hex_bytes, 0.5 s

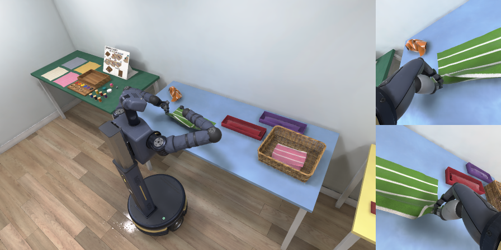R -49 1226 1288, -8 100 5, 82 4 57, 0, tips 14 38 125, 17 52 126, 7 44 67, -10 42 60, -21 41 54. L -300 1231 1476, 6 99 -8, -37 -5 -93, 0, tips 12 -41 125, 19 -51 126, 7 -45 62, -10 -43 56, -22 -42 51. Base. Camera 1336, -7 69 72, 99 10 0

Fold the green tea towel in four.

7F47D881D80A800802FFF8008008008008008008008008008008008008008008007F382C81B800800800FFF800800800800800800800800800800800800800800800800800800
